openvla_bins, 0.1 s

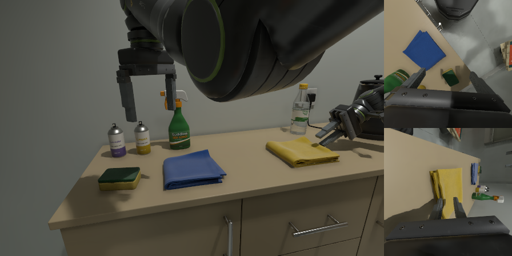R 441 37 638, -80 60 2, -57 -75 -33, 26. L -84 -40 411, 4 96 29, -56 26 -79, 110. Camera 286, -4 -96 -29

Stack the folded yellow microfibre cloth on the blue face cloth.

128 124 127 128 130 116 61 128 128 128 128 128 128 255
